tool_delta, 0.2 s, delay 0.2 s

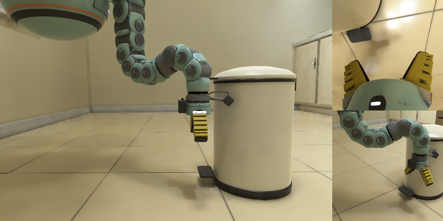R 89 136 626, 0 100 0, -3 0 -100, 87. Camera 322, 0 10 100, 100 2 0

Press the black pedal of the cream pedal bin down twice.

R500492506500504500460
